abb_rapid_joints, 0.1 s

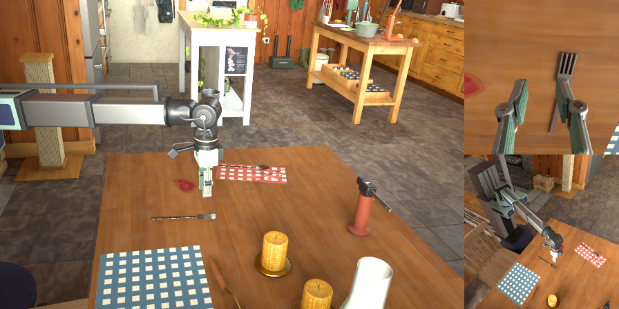R joints 21 95 178 181 0 -95 -26, 811 -297 832, 1 0 -100, 8 -100 0, 33. Torso joints 495. Base. Camera 644 -1291 1418, 21 88 -43, 98 -21 5
MoveAbsJ [21.3,95.3,177.9,180.9,0.0,-95.0,-26.0], vmax, fine, tool0;
g_MoveTo 32.7;
Set_torso [494.7];
Set_base [0.0,0.0,0.0];

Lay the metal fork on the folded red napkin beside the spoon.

MoveAbsJ [24.6,95.3,161.2,164.2,0.2,-95.5,-24.8], vmax, fine, tool0;
Set_base [-0.1,0.0,0.0];
